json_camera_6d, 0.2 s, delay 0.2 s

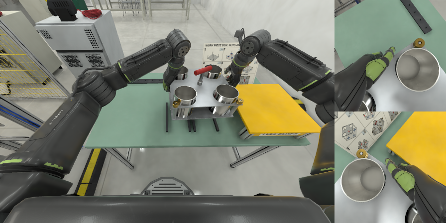R 258 -157 581, -60 34 72, 79 17 58, 0, tips 64 96 80, 23 81 105, 4 84 111, -13 79 106, -32 68 91. L 60 -148 570, 57 27 77, 82 -27 -51, 0, tips 64 -96 80, 23 -80 105, 5 -84 111, -13 -79 106, -32 -68 91. Base. Head 0 52. Camera 583, 0 -61 -79
{"right": {"position": [0.258, -0.157, 0.581], "rotation": [-0.073, -0.925, 0.372, 0.794, 0.172, 0.583], "gripper": 0.000, "thumb": [0.064, 0.096, 0.080], "index": [0.023, 0.081, 0.105], "middle": [0.004, 0.084, 0.111], "ring": [-0.013, 0.079, 0.106], "little": [-0.032, 0.068, 0.091]}, "left": {"position": [0.060, -0.148, 0.570], "rotation": [-0.074, -0.924, 0.376, 0.816, -0.273, -0.510], "gripper": 0.000, "thumb": [0.064, -0.096, 0.080], "index": [0.023, -0.080, 0.105], "middle": [0.005, -0.084, 0.111], "ring": [-0.013, -0.079, 0.106], "little": [-0.032, -0.068, 0.091]}, "base": [0.000, 0.000, 0.000], "head": [-0.001, 0.902]}

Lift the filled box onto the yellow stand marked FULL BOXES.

{"right": {"position": [0.276, -0.166, 0.571], "rotation": [-0.081, -0.920, 0.384, 0.813, 0.162, 0.560], "gripper": 0.000, "thumb": [0.065, 0.096, 0.080], "index": [0.023, 0.073, 0.101], "middle": [0.004, 0.084, 0.111], "ring": [-0.013, 0.078, 0.106], "little": [-0.031, 0.062, 0.088]}, "left": {"position": [0.077, -0.155, 0.561], "rotation": [-0.069, -0.920, 0.387, 0.829, -0.269, -0.490], "gripper": 0.000, "thumb": [0.064, -0.096, 0.080], "index": [0.024, -0.075, 0.102], "middle": [0.005, -0.085, 0.112], "ring": [-0.013, -0.078, 0.106], "little": [-0.031, -0.061, 0.087]}, "base": [0.000, 0.000, 0.000], "head": [-0.001, 0.902]}
